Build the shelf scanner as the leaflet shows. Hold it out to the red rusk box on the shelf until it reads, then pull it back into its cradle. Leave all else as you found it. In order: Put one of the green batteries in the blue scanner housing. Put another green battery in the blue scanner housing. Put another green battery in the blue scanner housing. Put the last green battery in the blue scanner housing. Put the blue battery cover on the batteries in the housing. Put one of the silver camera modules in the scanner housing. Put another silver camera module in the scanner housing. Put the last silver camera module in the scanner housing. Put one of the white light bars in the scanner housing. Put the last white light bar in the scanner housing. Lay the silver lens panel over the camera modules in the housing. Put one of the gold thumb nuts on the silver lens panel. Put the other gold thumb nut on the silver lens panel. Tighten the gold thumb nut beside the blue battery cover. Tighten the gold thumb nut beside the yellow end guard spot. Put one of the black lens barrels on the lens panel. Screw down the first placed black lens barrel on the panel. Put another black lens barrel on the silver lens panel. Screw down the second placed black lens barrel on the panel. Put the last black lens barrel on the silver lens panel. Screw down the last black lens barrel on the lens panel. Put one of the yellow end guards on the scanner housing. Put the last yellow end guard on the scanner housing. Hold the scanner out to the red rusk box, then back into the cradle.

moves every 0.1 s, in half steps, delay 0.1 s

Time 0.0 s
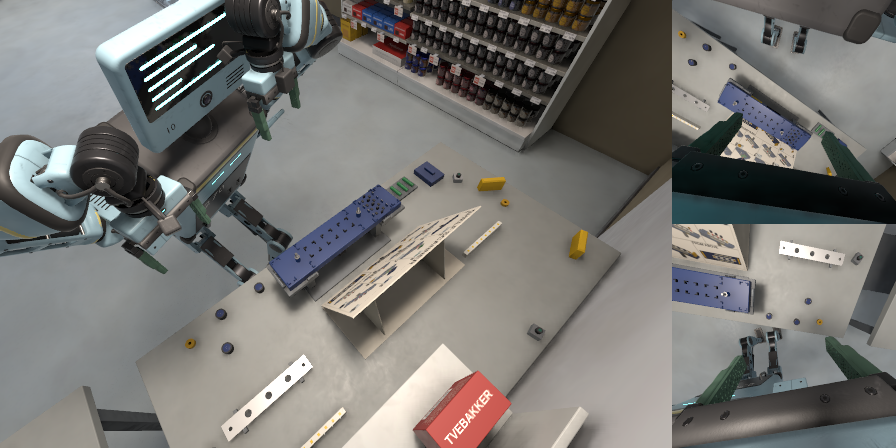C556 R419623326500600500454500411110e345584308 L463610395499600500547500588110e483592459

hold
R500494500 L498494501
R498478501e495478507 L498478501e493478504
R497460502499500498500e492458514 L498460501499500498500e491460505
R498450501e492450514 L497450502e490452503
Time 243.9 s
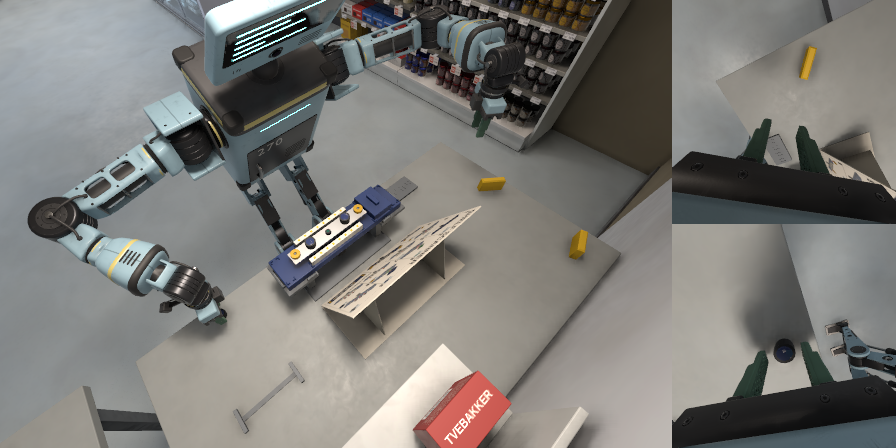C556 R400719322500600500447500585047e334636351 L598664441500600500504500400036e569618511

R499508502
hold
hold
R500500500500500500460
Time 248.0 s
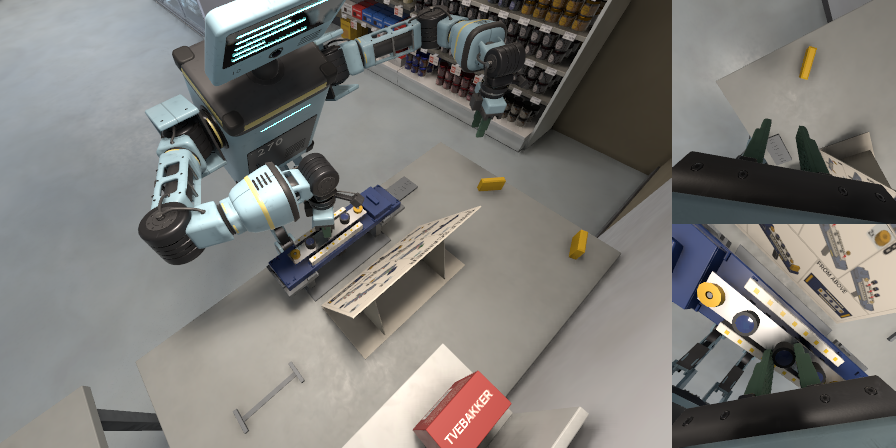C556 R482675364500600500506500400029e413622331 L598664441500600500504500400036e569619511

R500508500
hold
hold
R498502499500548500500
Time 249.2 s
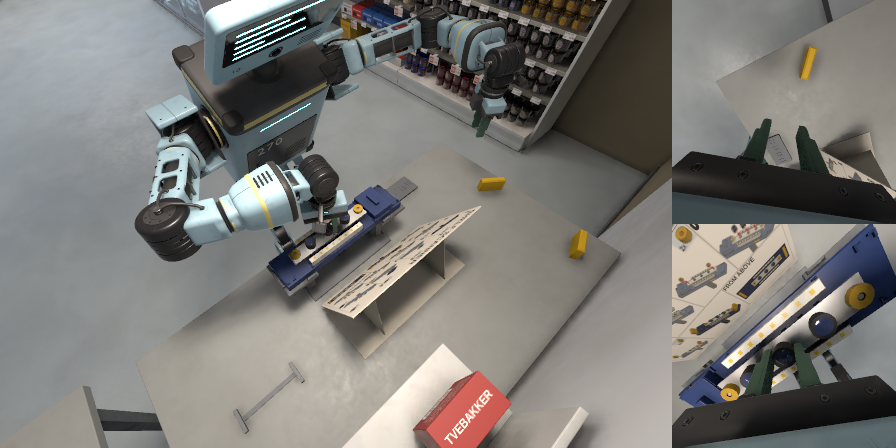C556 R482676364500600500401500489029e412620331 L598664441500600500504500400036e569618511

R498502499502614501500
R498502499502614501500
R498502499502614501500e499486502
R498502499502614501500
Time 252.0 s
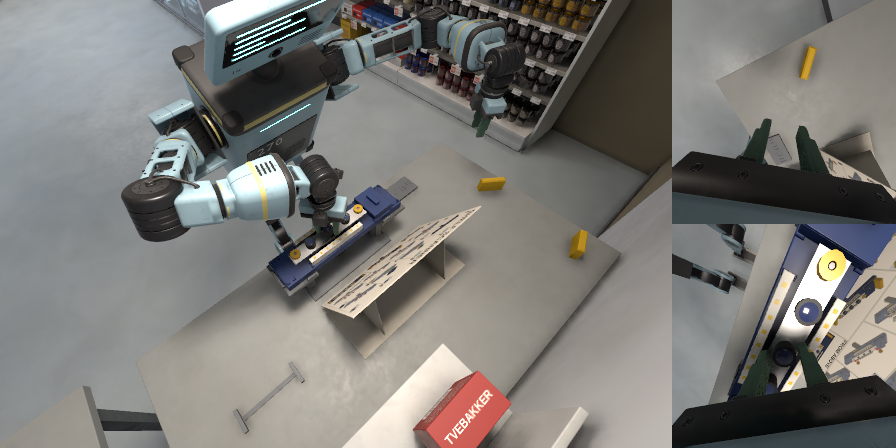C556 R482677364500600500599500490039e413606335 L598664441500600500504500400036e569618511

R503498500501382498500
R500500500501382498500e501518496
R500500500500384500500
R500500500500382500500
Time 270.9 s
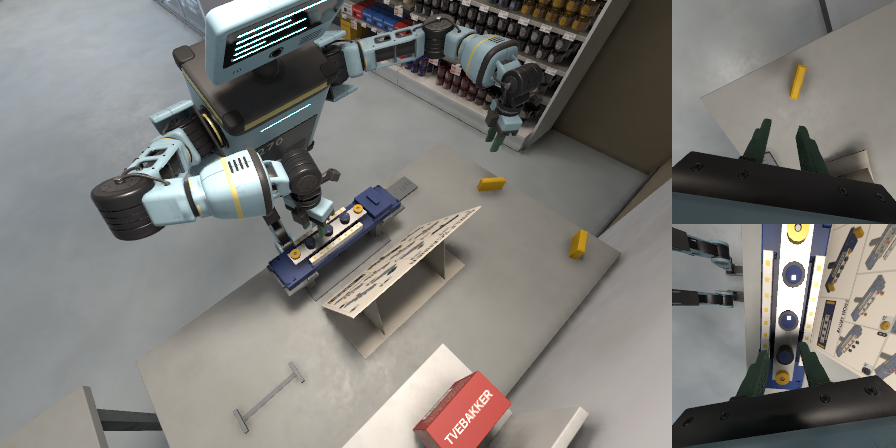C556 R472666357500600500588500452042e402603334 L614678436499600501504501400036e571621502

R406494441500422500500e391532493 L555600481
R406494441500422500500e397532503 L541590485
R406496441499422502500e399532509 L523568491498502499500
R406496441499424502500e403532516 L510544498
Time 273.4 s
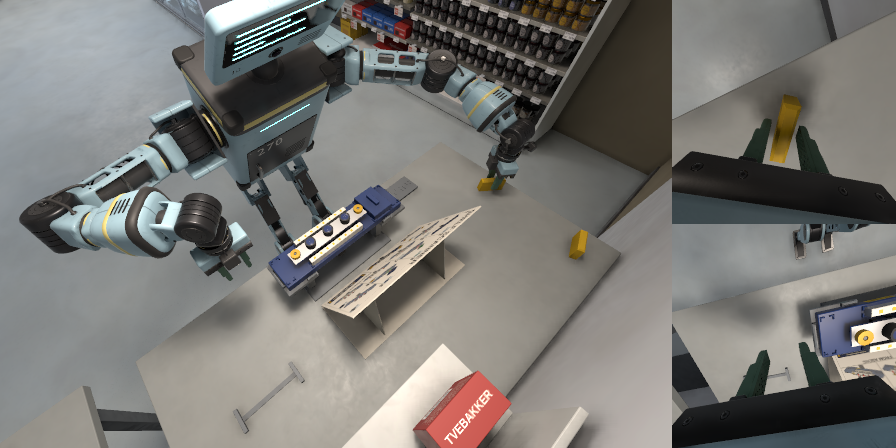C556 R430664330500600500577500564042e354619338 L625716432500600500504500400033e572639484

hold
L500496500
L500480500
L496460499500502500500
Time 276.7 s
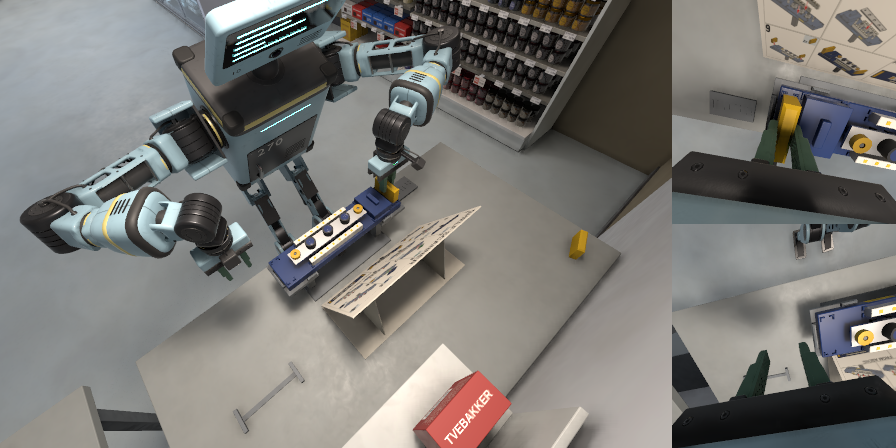C556 R430664330500600500577500564042e354619338 L526677399500600500423500436019e566613465

L500510500
L500506500
hold
hold
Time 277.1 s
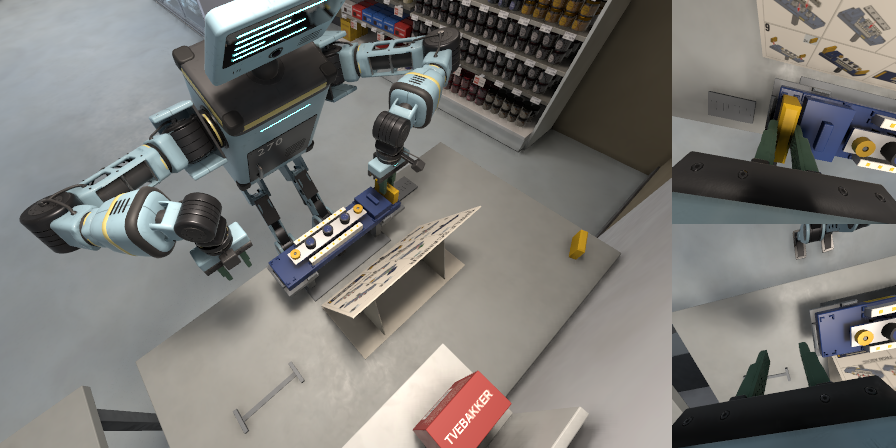C556 R430664331500600500577500564042e354619338 L526678399500600500423500436019e566614465

L500514500
L500520500
L500524500
L500526500
L500516500
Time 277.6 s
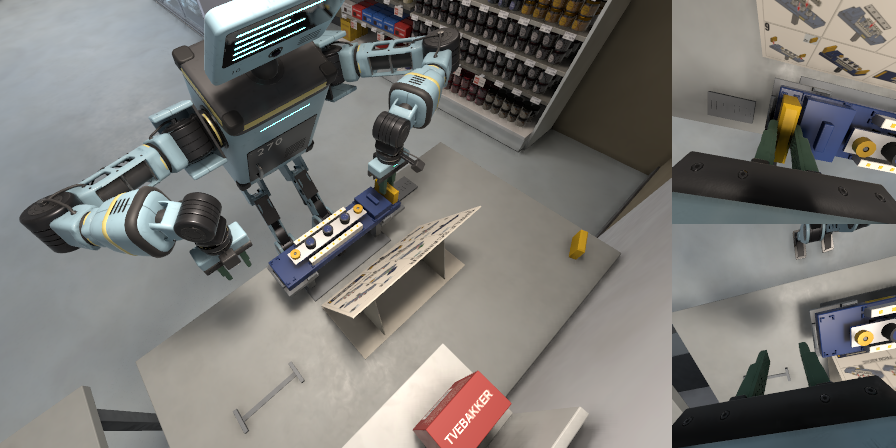C556 R430664331500600500577500564042e354619338 L526678400500600500423500436019e566615465

L500506500
L500504500
hold
hold
hold
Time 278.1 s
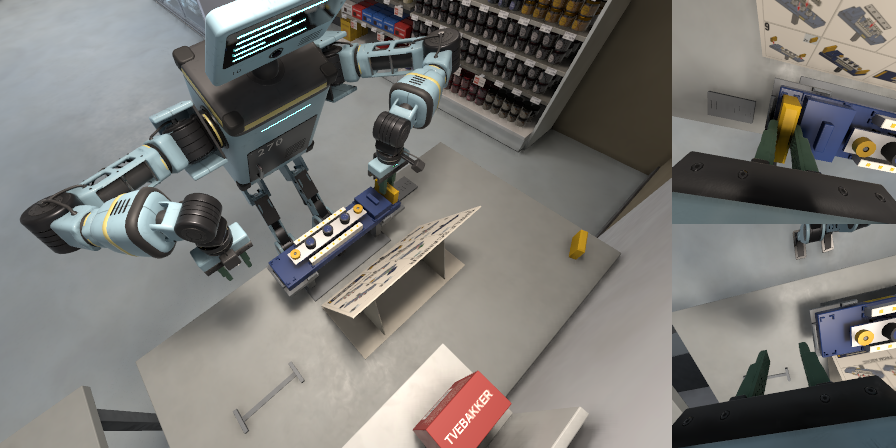C556 R430664331500600500577500564042e354619338 L526678400500600500423500436019e566615465

L500504500501500498517
hold
hold
L500500500500500500500
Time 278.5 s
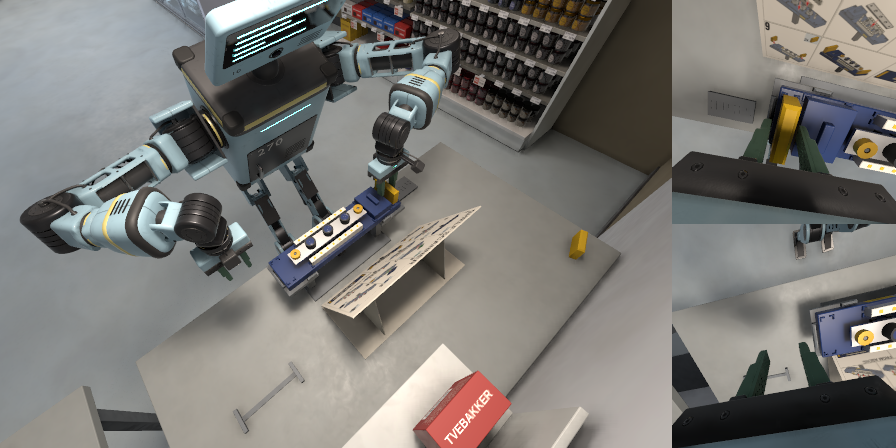C556 R430664330500600500577500564042e354619338 L526679400500600500423500436036e566615464

L500496500
L500484500
L500468500e496478505
L500450500e495472506
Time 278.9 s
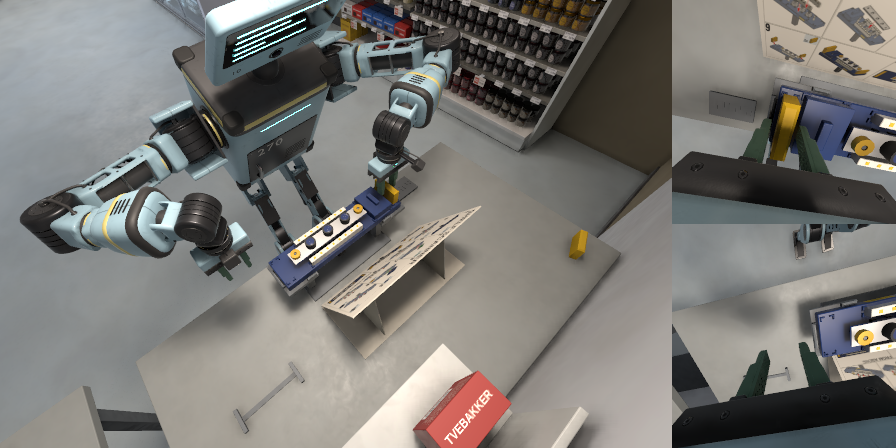C556 R430664330500600500577500564042e354619338 L526677400500600500423500436036e566614465

L500442500e495470509
L500450500
L500462500
L500480500
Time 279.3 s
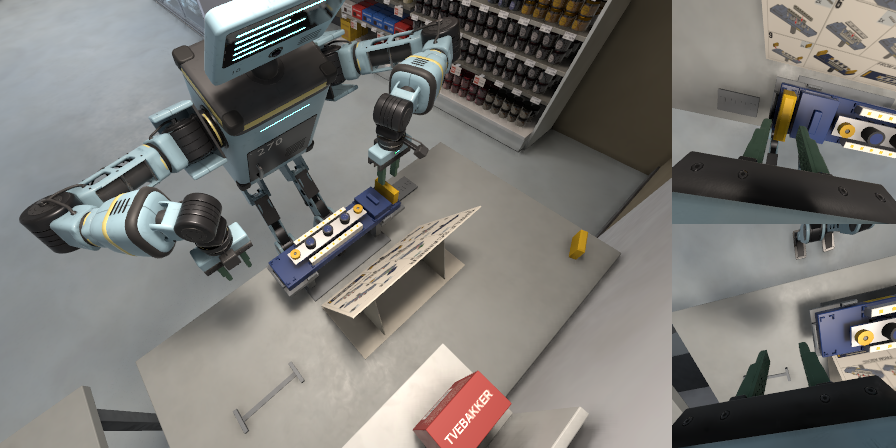C556 R430664331500600500577500564042e354619338 L526666399500600500423500436036e564608466

hold
hold
hold
B502502494
B505506483
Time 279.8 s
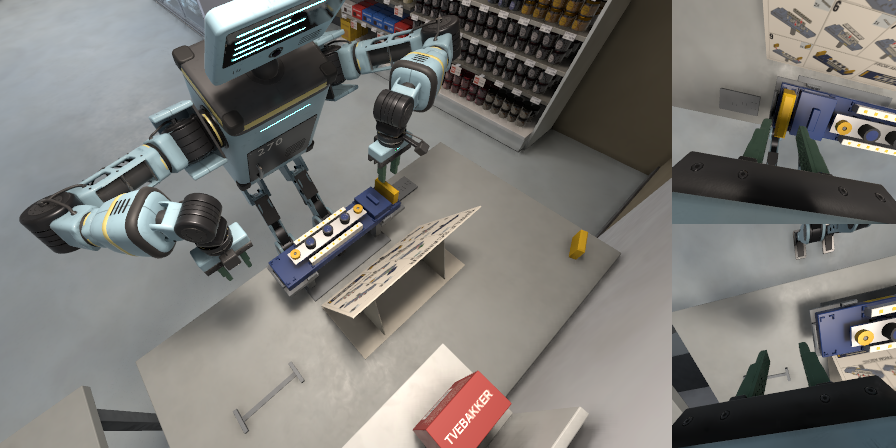C556 R430664330500600500577500564042e354619338 L526664399500600500423500436036e564607466

B508510470
B511514458
B514517448
B517520440
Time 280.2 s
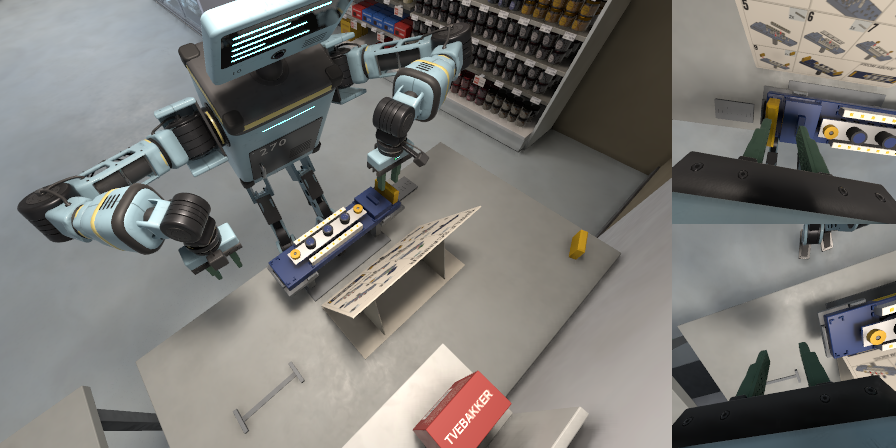C556 R423664331500600500583500556042e349619345 L525664390500600500417500444036e569607455

B519522433
B521523427
B522524424
B522524423
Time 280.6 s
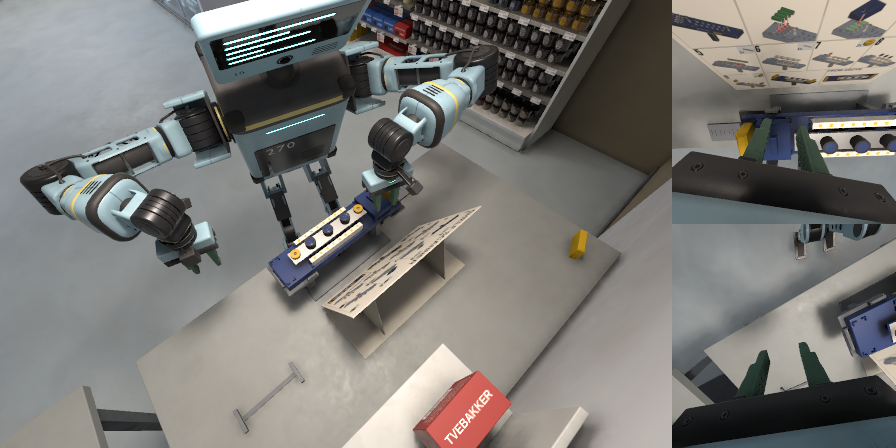C556 R408664335500600500593500537042e339619362 L521664371500600500407500463036e577607427

B521524424
B520523427
B519522432
B517520439
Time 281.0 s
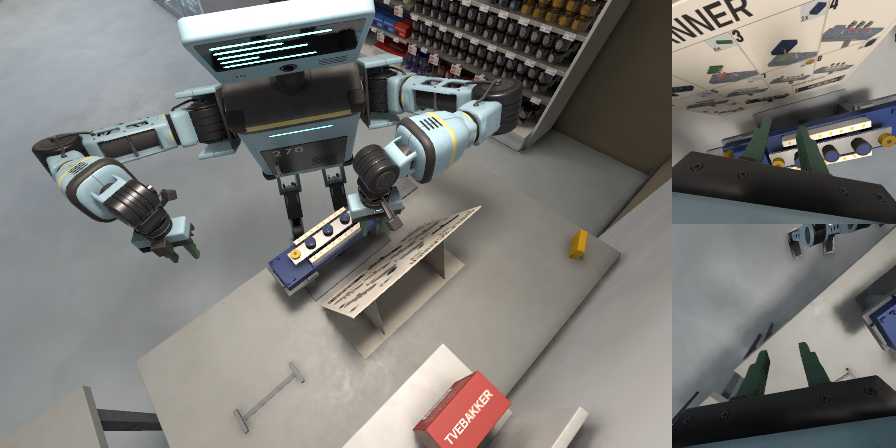C556 R394664342500600500599500515042e333619385 L511664352500600500401500485036e578607393

B515517448
B512513458
B508510469
B504506481
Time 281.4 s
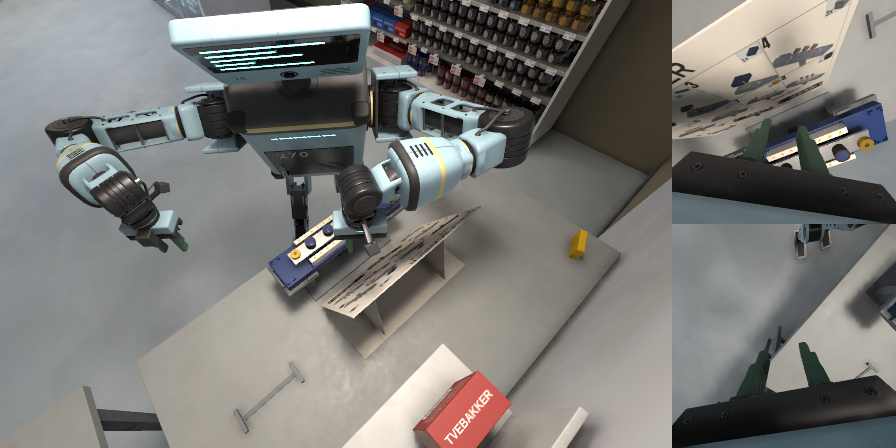C556 R385664348500600500600500501042e331619401 L503664341500600500400500500036e575607370

hold
hold
hold
hold
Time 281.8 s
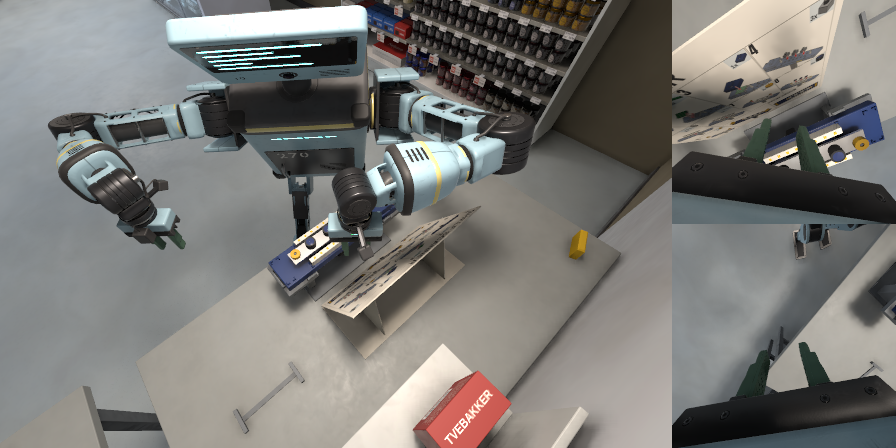C556 R384664350500600500600500499042e331619405 L501664340500600500400500502036e574607365

hold
L524484504500502500500
L548464507
L576448513500504500500
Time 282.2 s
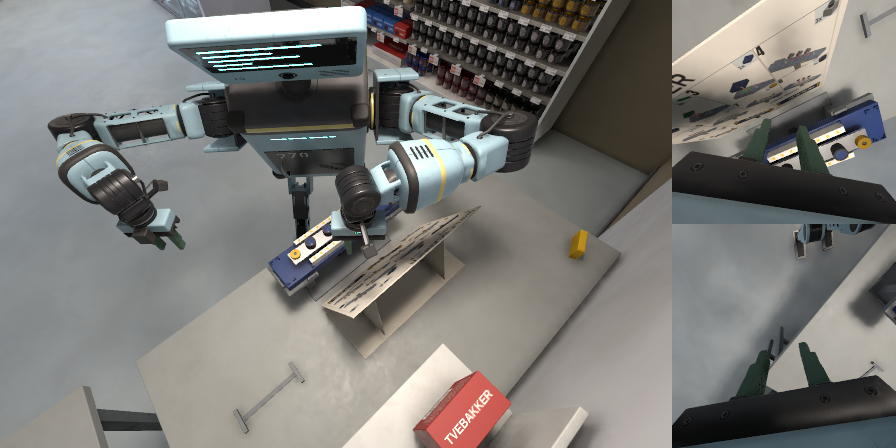C556 R384664349500600500600500499042e331619405 L505662340500600500400500503036e575607366

L596444516500506500500
L608448518500508500500
L610454518502508498500e571506571
L614466518502508498500e567512575
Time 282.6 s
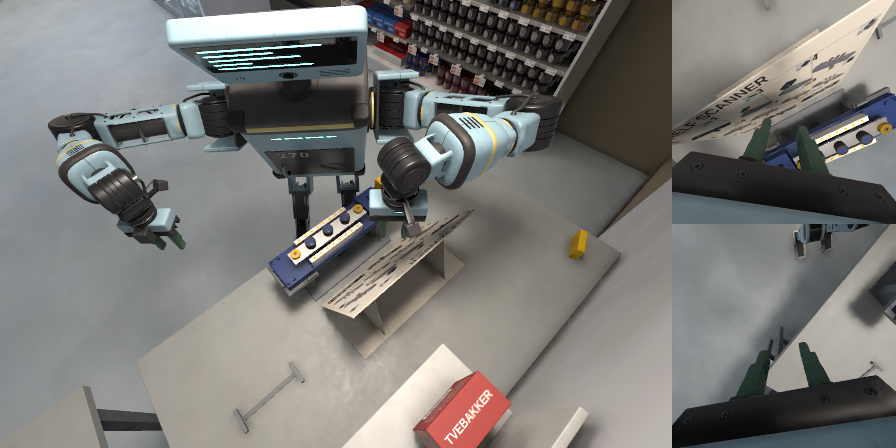C556 R384664349500600500600500499042e331619405 L526650344500600500400500507036e590607378

L618476518502506498500
L622486520500506498500
L622492518500508500500
L620496518502508500500
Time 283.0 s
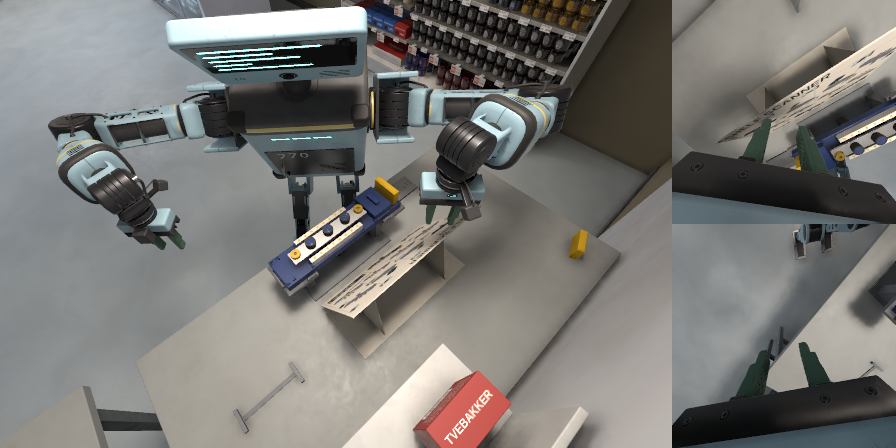C556 R384664349500600500600500499042e331619405 L551646348500600500401500513036e604612395

L620500518502508498500
L622508520500508498500
L622514520500508498500
L618526518502510498500
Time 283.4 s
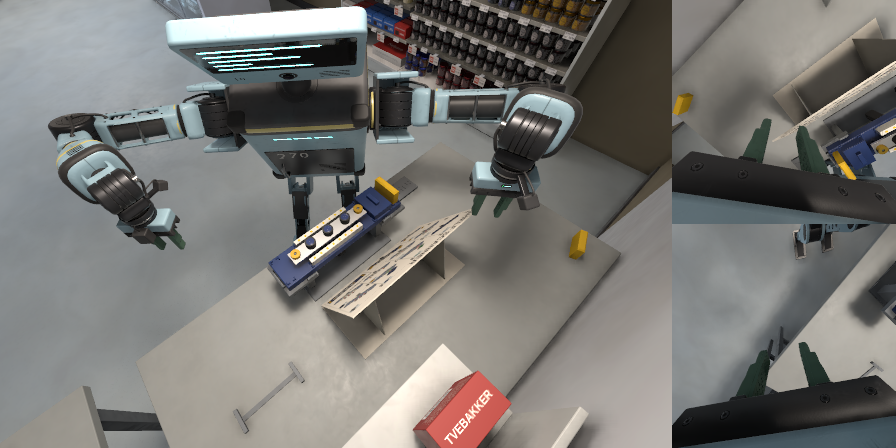C556 R384664349500600500600500499042e331619405 L577646352499600500402500519036e613621411

L614536516502510498500
L610548516500510498500
L606556516500512500500
L606560516500512500500
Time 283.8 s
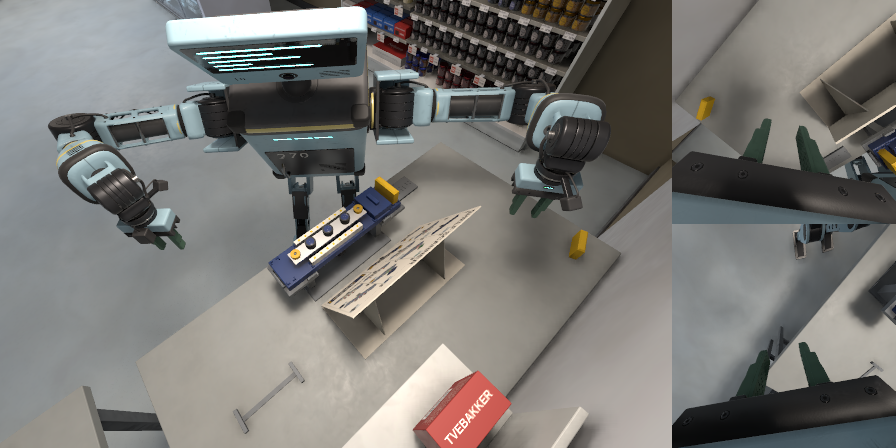C556 R384664349500600500600500499042e331619405 L602655356500600500404500526036e616629424

L606562516500510498500
L604562516500510498500
Re498500500 L602562514500512498500e500518522
L604564514500512500500e498514512
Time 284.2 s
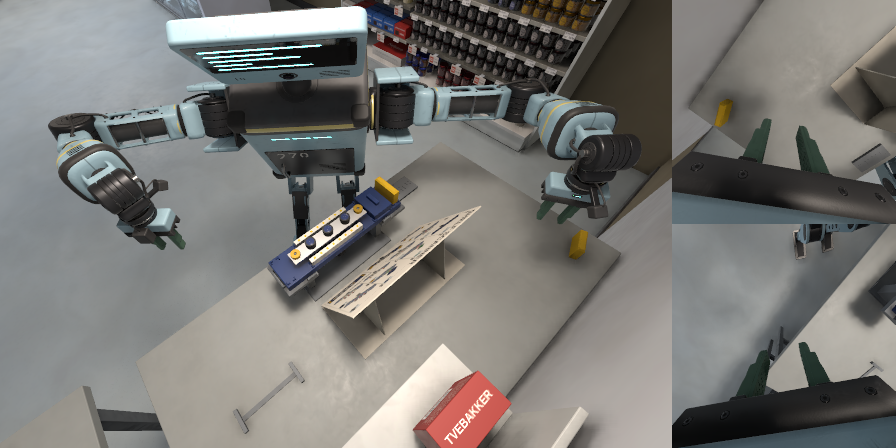C556 R384664349500600500600500499042e331619405 L625668360500600500406499534036e617633433

L604562514500512500500e498508504
L604562514500510498500
L604562512498510498500
L604564514500512498500
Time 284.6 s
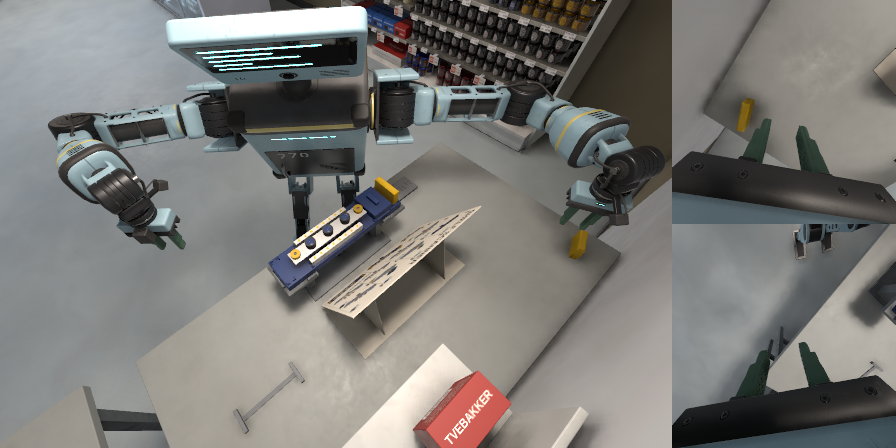C556 R384664349500600500600500499042e331619405 L647682364499600500409499542036e617635434

L600564512500512498500
L586562511500510498500
L568560507498508498500
L540552501
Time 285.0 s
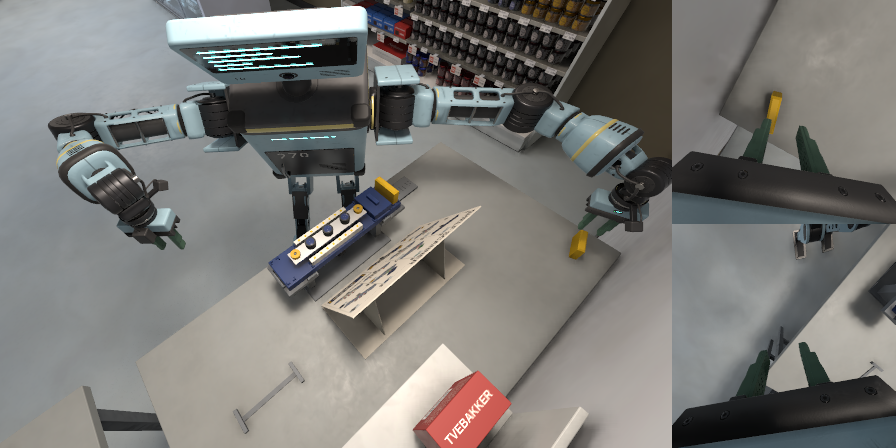C556 R384664349500600500600500499042e331619405 L667696367499600501413499549036e616633425

L518540500
L504520498
L500506498
L500500498500500500500
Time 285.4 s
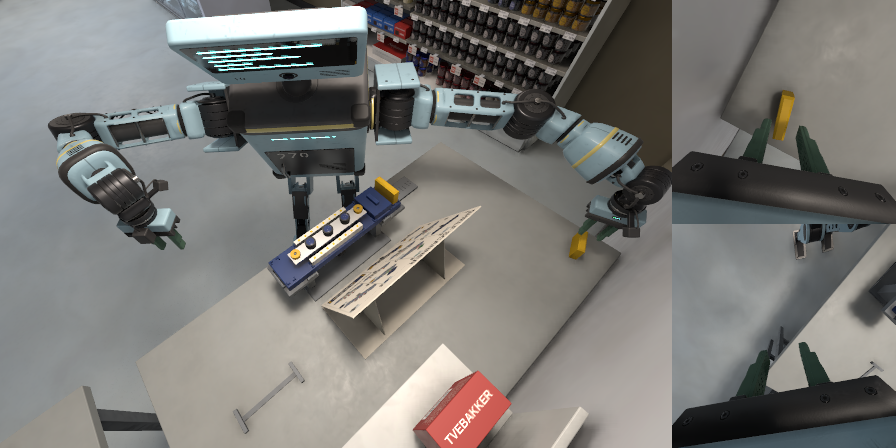C556 R384664349500600500600500499042e331619405 L671702368500600500413500550036e616634419

L500500498
hold
L500504500
L500522500
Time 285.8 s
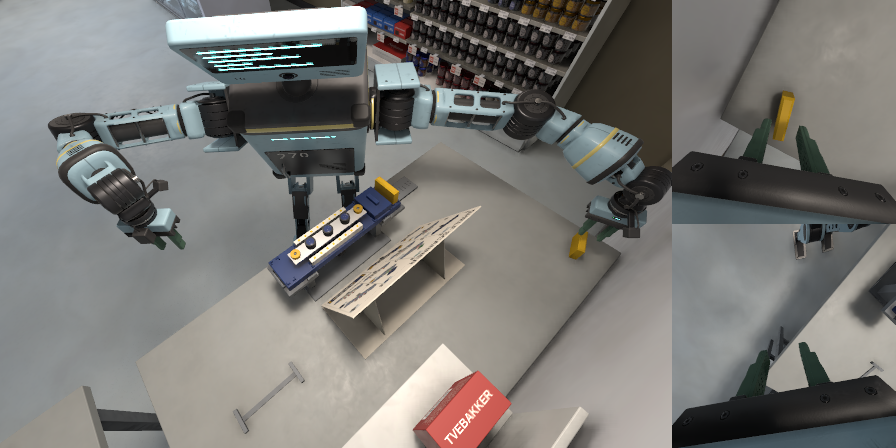C556 R384664349500600500600500499042e331619405 L671702367500600500413500550036e616634419

L502540502
L502548500
L502548500
L502540502
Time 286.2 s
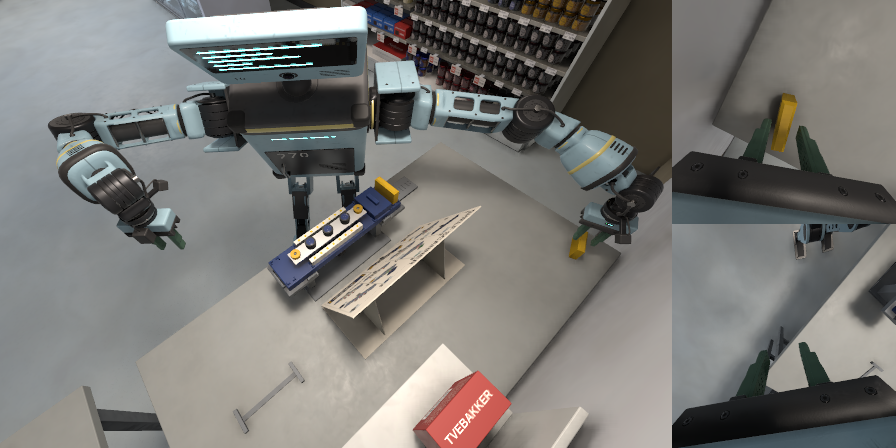C556 R384664349500600500600500499042e331619405 L671710368500600500413500550036e615636416

L500528502
L500514500
hold
hold
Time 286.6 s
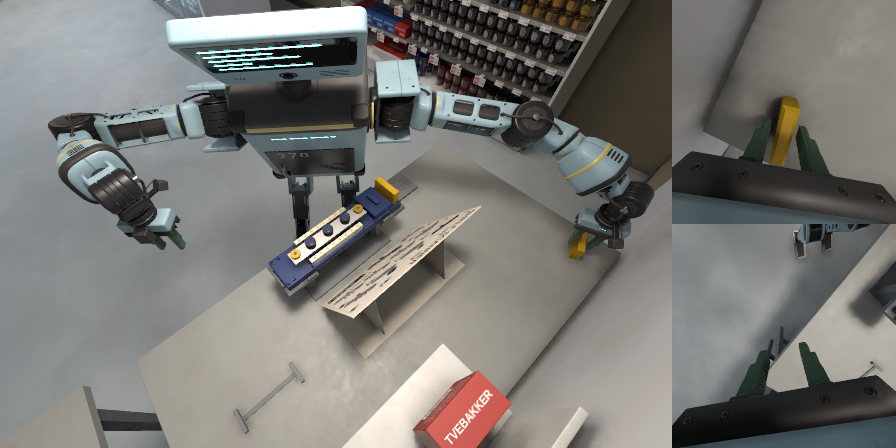C556 R384664349500600500600500499042e331619405 L672716368500600500413500550036e614638414

hold
L500500500500500500464
hold
hold
hold
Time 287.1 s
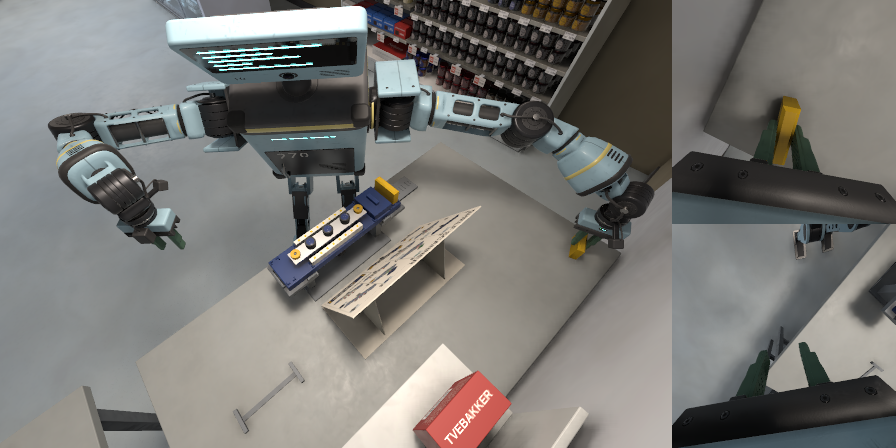C556 R384664349500600500600500499042e331619405 L672716368500600500413500550019e614638414

L500488500
L500468500
L486444496
L460424489502502500500
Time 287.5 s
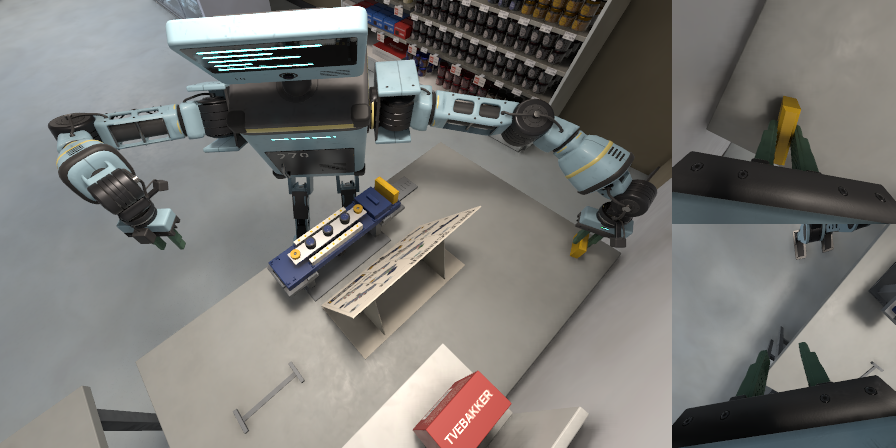C556 R384664349500600500600500499042e331619405 L672713368500600500413500550019e615637415

L438414483502504498500
L420416479504506498500
L410422475504506498500
L406424474504506498500
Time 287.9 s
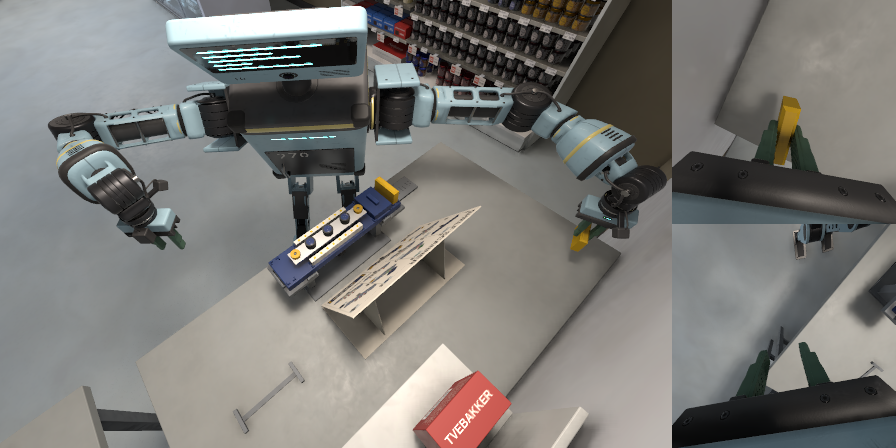C556 R384664349500600500600500499042e331619405 L662698365501600500415501552019e617634428

L404424474504506500500
L402426472504506500500
L401428470504506500500
L399430468504508500500
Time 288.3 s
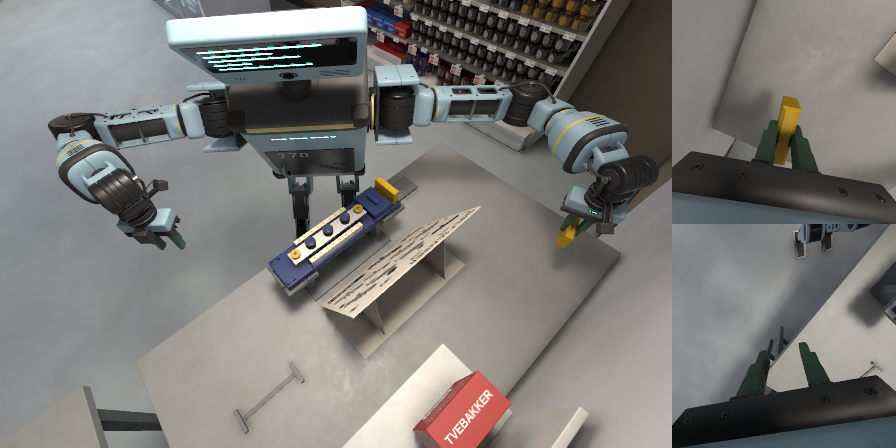C556 R384664349500600500600500499042e331619405 L639679358504600503417501556019e617633430

L397434466502510502500
L393438464502510502500
L393440464502510502500
Re502500500 L393444462500512504500e489470444
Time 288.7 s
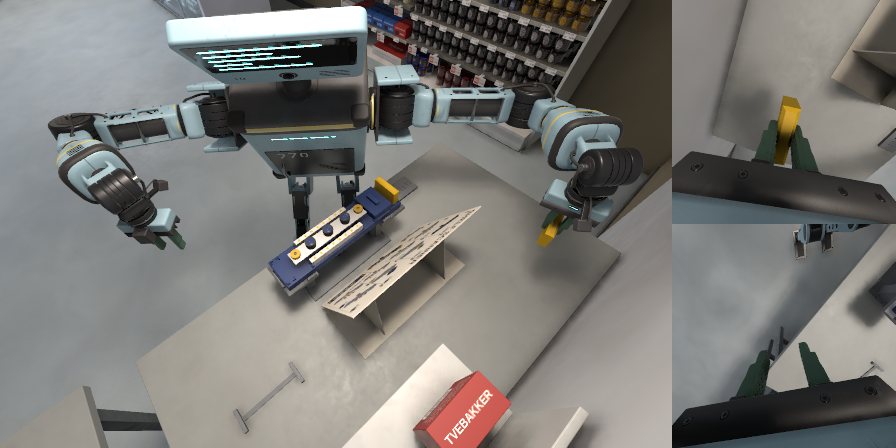C556 R384664349500600500600500499042e331619405 L617664351504600504421501561019e616630423

L391446460500514504500
L391446460498514504500
L393450462498512504500
L393448460498512504500e469462432
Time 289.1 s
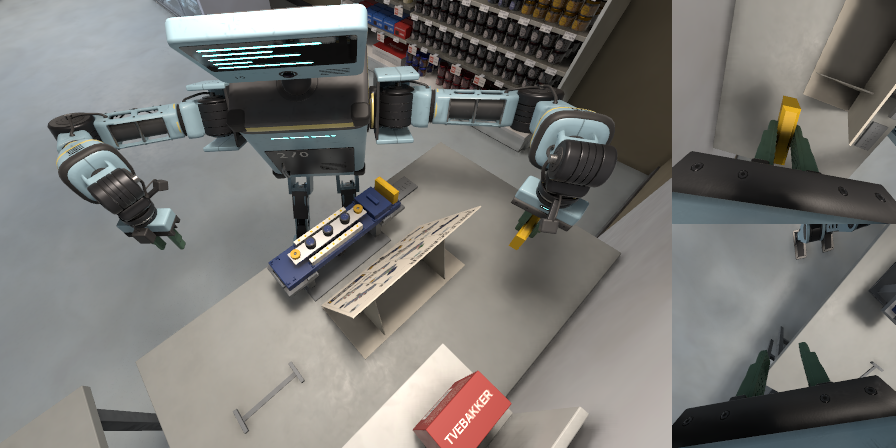C556 R384664349500600500600500498042e331619405 L594652342503600504428500569019e613624410

L391448460498510504500e463458431
L389452464498506504500e459458435
L385460468496498506500
L382470472492486510500
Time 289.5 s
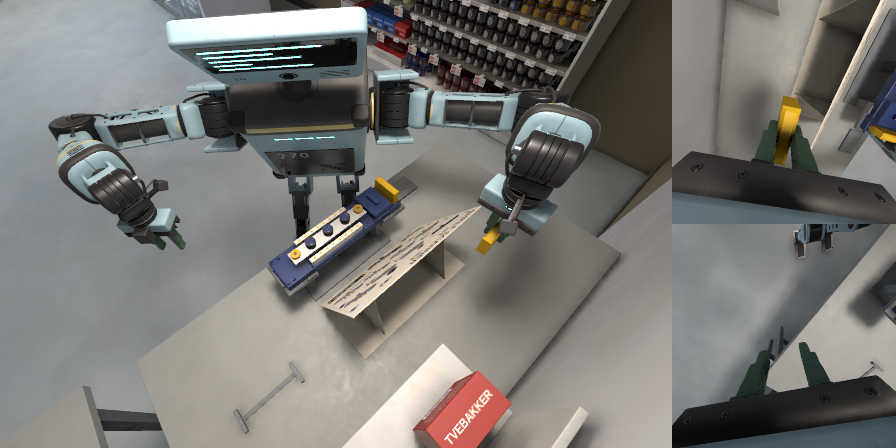C556 R384664349500600500600500499042e331619405 L570641334500600502432499574019e605615395

L378482478490472514500
L374494484490460518500
L372506492490448522500e469484468
L370514496492438526500e476486476
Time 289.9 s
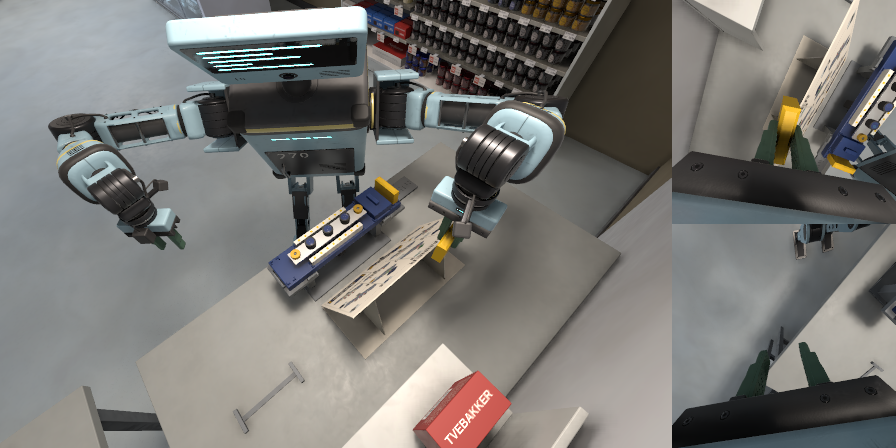C556 R384664349500600500600500499042e331619405 L544637329492600495420496560019e597610384

L372518500492434530500e476492476
L372522502497432534500e472496472
L372522502499434536500e468494471
L374522502503436536500
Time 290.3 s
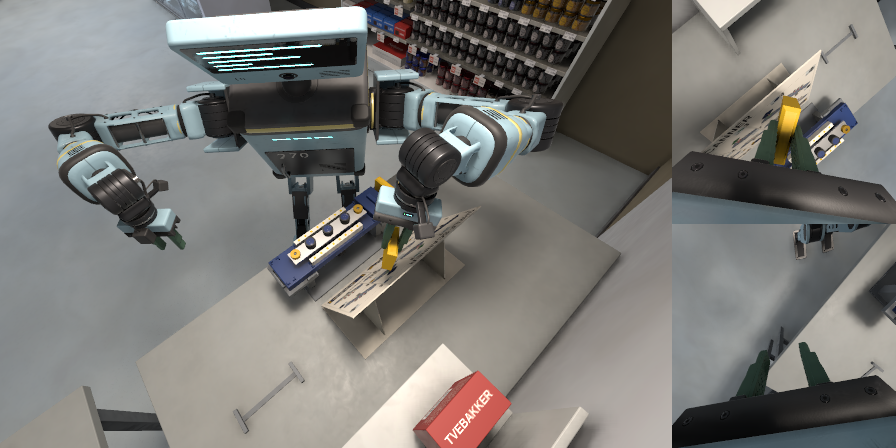C556 R384664350500600500600500499042e331619405 L516640329477596484403479516019e590608378

L374526504507438532500
L378532506510444526500
L382542512514452516500
L390554516520460502500e399482450
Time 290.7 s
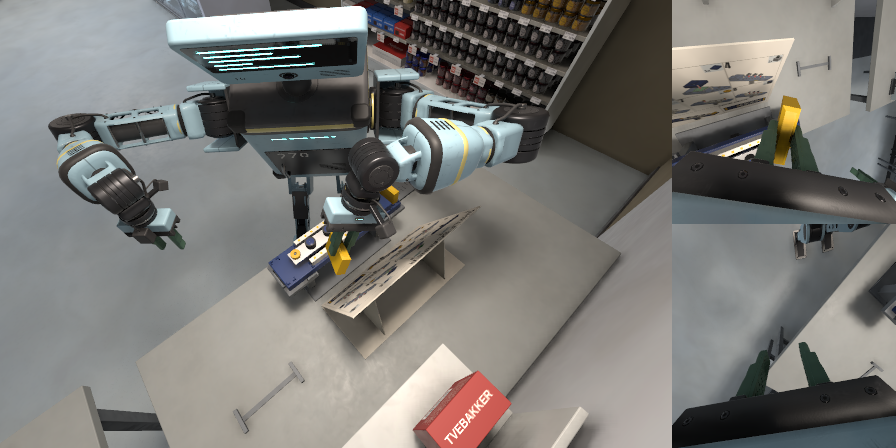C556 R384664349500600500600500499042e331619405 L488646329466591475413459471019e579606369

L398564522524468490500
L406570526526478478500
L416574529528484470500
L428570527525488468500
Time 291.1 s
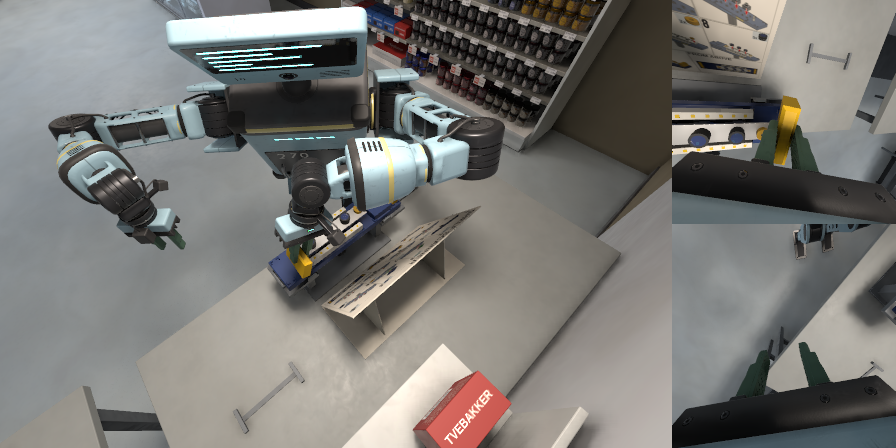C556 R384664349500600500600500499042e331619405 L466659334478596484421473445019e553604358

L442558523520492472500
L464544517514494482500
L482528508508496492500
L494512502
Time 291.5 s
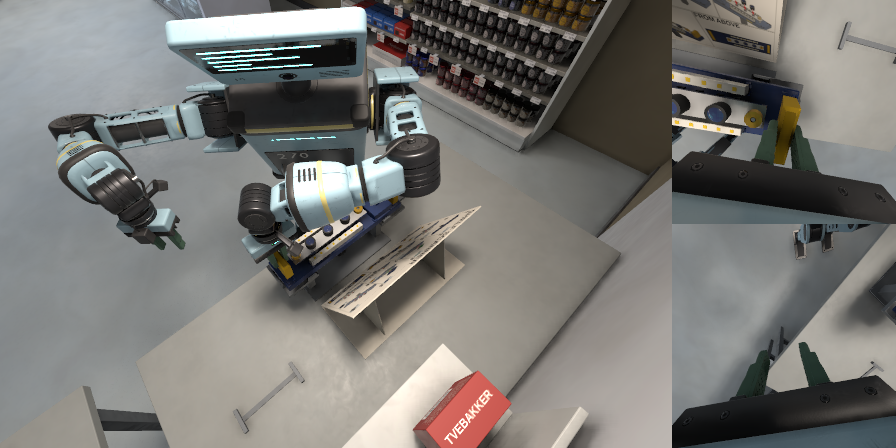C556 R384664349500600500600500499042e331619405 L453672339499600499422499437019e529608354

hold
L500500500
hold
L500504498
L500510498
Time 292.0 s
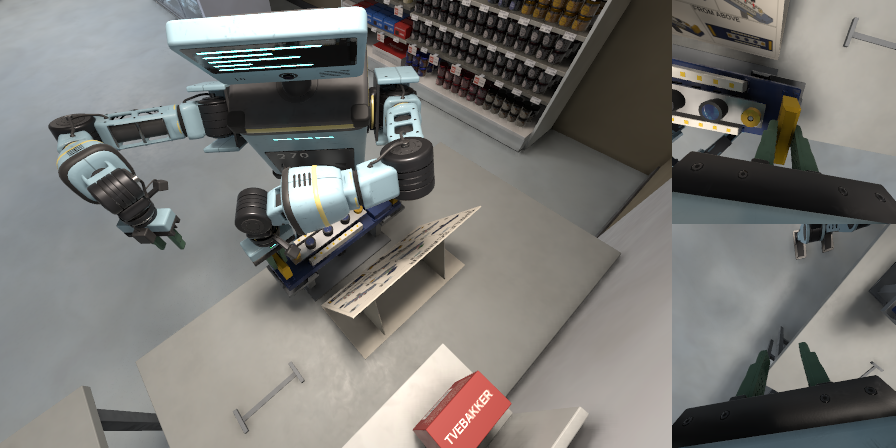C556 R384664349500600500600500499042e331619405 L452674339500600500423500437019e527609354

L500516498
L500518498
L500518498
L500514500
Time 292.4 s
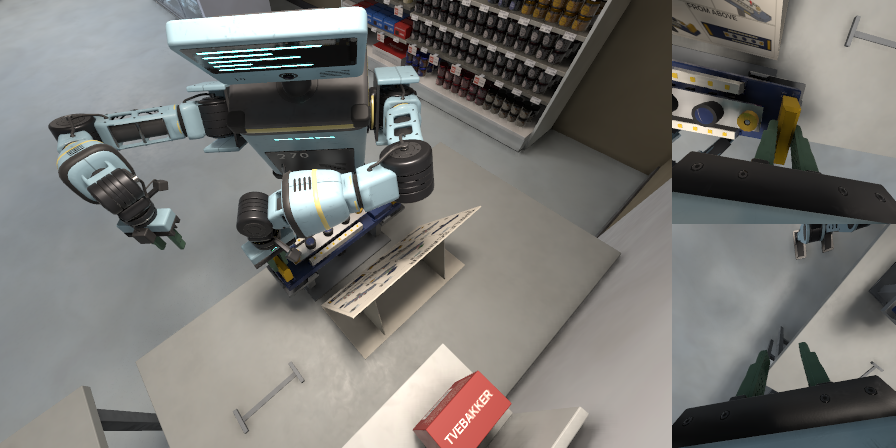C556 R384664349500600500600500499042e331619405 L452677339500600500423500437019e527611353

L500510500
L500508500
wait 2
L500514500
L500520500
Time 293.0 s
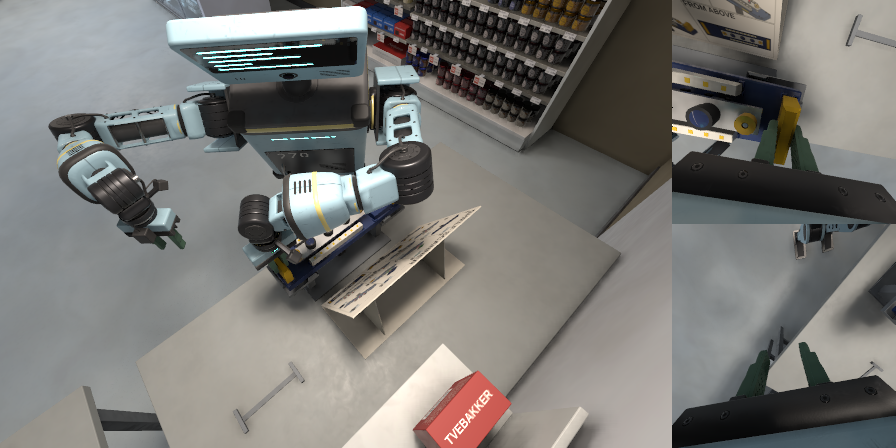C556 R384664350500600500600500499042e331619405 L452678339500600500423500437019e527612353

L500526500
L500526500
L500516500
L500506500
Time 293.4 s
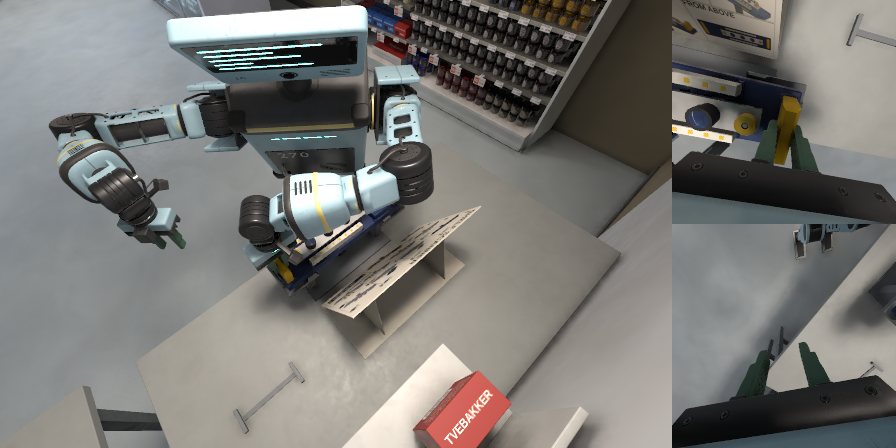C556 R384664350500600500600500499042e331619405 L452679339499600500423500436019e527612353

L500504500
hold
hold
hold
L500504500498500498519
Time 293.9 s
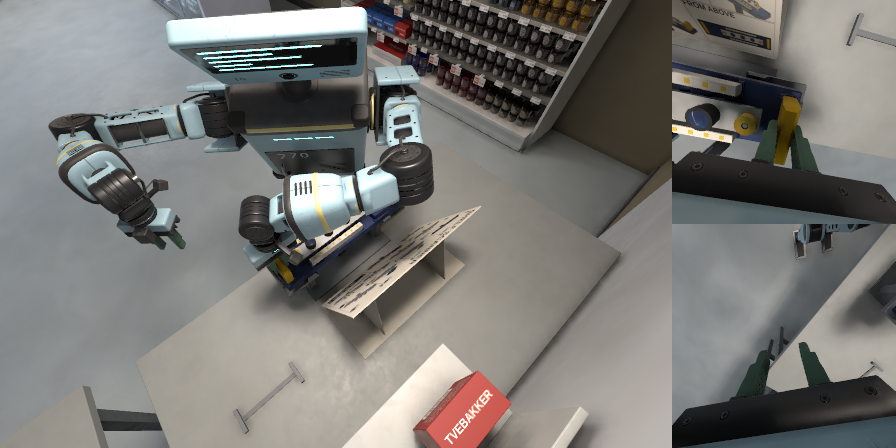C556 R384664350500600500600500499042e331619405 L452679339499600501423500436019e527612353

hold
hold
hold
L500494500
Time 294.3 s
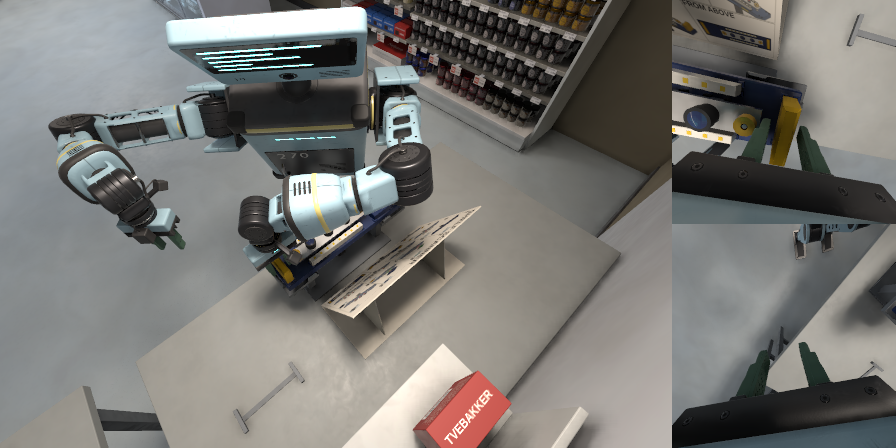C556 R384664349500600500600500499042e331619405 L452679339500600500423500436038e527612353

L500472500
L506446502500502500500
L538432507500508500500
L572432517500516500500
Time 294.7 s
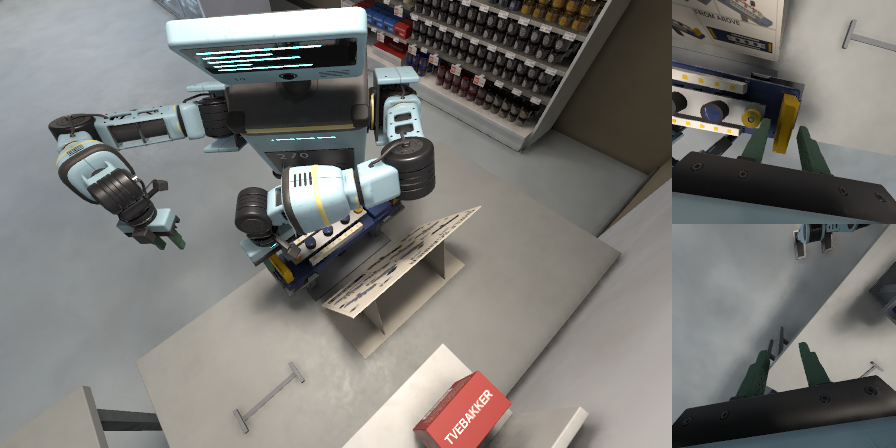C556 R384664349500600500600500499042e331619405 L454671339500600500422500438038e528609354

L600446524500520500500
L612462528502524500500
L616472528502526498500e614486528
L616472528502526498500e613490536
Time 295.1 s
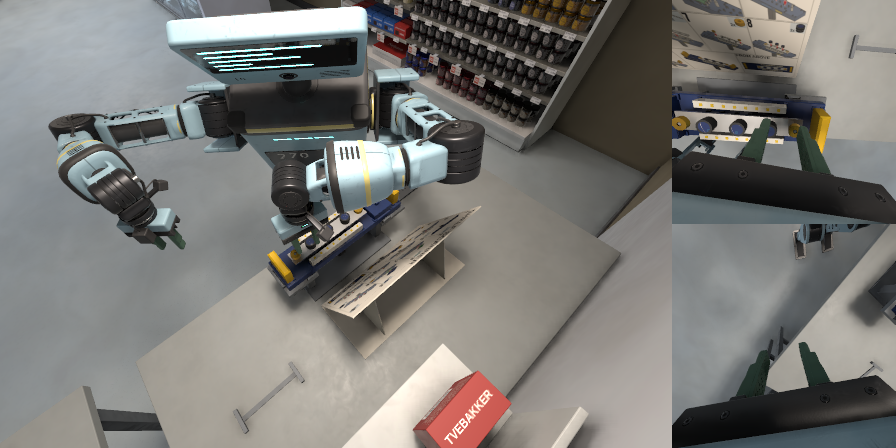C556 R384664349500600500600500499042e331619405 L475661344499600500413499451038e548603357

L616472528502526498500e613496544
L616472528500526498500
L618474528502526498500
L618476528502526500500
